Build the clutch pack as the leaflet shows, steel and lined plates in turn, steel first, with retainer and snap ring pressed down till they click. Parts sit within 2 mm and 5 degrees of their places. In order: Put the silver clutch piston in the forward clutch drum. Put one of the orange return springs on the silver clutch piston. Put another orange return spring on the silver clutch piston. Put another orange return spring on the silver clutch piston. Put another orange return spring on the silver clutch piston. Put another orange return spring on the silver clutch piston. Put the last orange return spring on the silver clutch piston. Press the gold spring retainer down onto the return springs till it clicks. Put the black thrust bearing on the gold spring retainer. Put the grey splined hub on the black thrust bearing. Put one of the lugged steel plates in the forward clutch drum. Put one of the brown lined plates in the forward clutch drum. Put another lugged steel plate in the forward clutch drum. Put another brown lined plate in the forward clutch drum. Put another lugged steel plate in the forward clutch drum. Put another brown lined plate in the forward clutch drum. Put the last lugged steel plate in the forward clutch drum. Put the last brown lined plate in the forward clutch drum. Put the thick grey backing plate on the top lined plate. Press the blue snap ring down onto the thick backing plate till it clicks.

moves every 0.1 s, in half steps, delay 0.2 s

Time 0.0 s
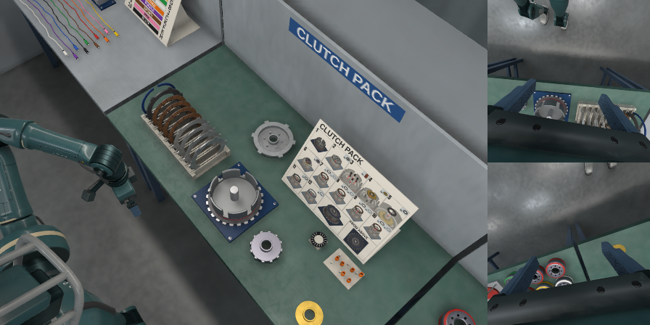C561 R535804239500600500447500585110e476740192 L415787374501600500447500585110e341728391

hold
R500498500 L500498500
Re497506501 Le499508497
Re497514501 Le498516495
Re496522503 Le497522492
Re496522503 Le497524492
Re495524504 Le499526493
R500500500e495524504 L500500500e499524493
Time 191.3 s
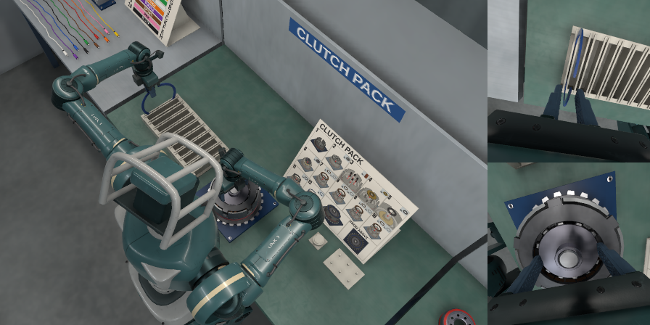C561 R487850408499600500578501563090e539774357 L407836505500600500563500422016e366761446

hold
hold
hold
hold
R498478499 L500472500
R500454500 L500440500
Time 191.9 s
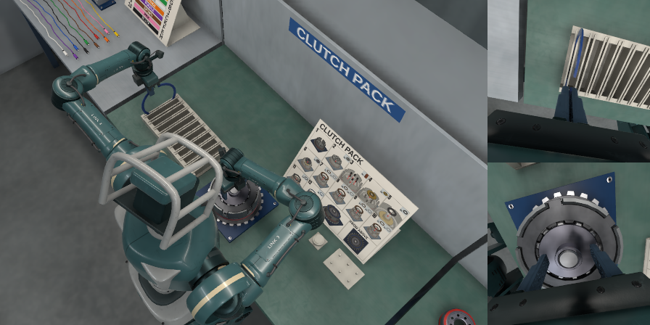C561 R487850408499600500578501563072e539774357 L407836505500600500563500422003e366761446

R503432499 L500412500
R501424498 L505406496499500497500e495488488
R501430498501500498500 L516418477490500493500
R500448500 L533444454482500486500
R502472501 L545476435476500481500
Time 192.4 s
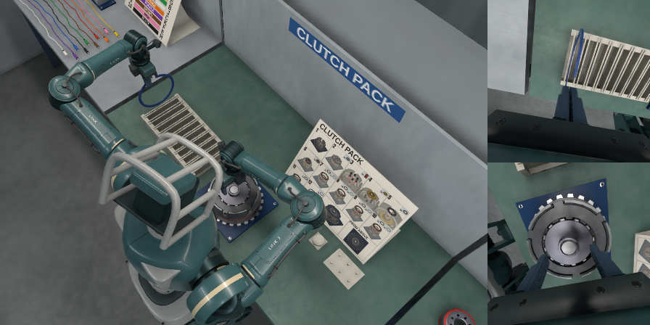C561 R487836408499600500578501563072e539766354 L408818504501600499563499422003e365757443

R502490501 L549502426472500476500
L553516424470498475500
L553518424469498477500
L553516424469500477500
L552514426470500475500
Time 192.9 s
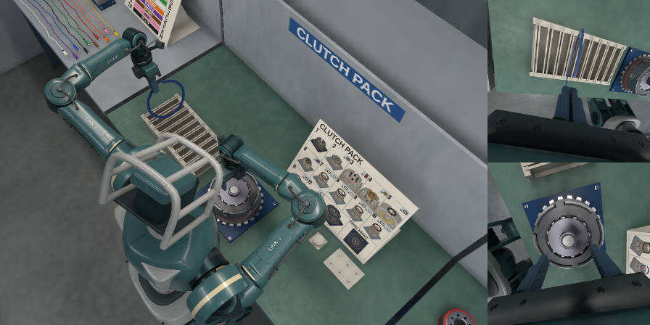C561 R487830408500600500578500563072e539764354 L420815487520595476560469426003e362759441

L552514426472500476500
L550514425472500476500
L550512425470500475500
L552512426470500475500
L551512427470500475500
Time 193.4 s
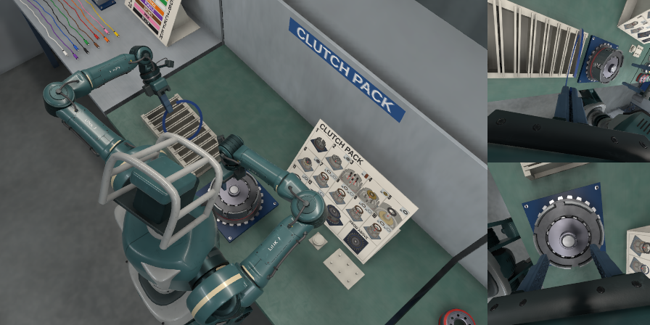C561 R487830408499600500578500563072e539764354 L434819467538579453550439438003e361762441

L551512427472500476500
L552514426472500476500
L555516425471500478500
L556522423471500478500
L559530420472500476500
